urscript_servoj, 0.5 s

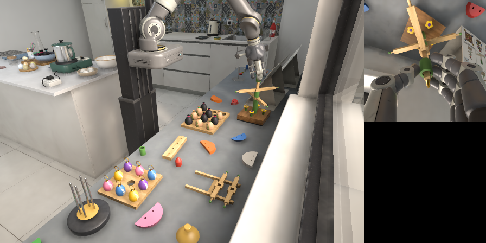R joints -47 35 -34 113 -118 -37 52, 590 208 1063, 21 18 -96, -39 92 9, 22, tips 0 -22 176, 30 19 177, 0 23 179, -30 20 177. Torso joints 922. Base. Camera 839 -1044 1451, -45 76 -48, 87 49 -3
servoj([-0.8149, 0.6181, -0.5992, 1.9692, -2.0518, -0.6372, 0.9141])
rq_move(218)
set_thumb([0.000, -0.022, 0.176])
set_index([0.030, 0.019, 0.177])
set_middle([0.000, 0.023, 0.179])
set_ring([-0.030, 0.020, 0.177])
set_torso([0.922])
set_base([0.000, 0.000, 0.0000])

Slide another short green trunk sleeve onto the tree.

servoj([-0.7715, 0.6650, -0.5450, 1.9720, -1.9914, -0.5827, 0.8252])
rq_move(243)
set_thumb([0.000, -0.019, 0.175])
set_middle([0.000, 0.015, 0.177])
set_base([0.000, 0.000, -0.0002])
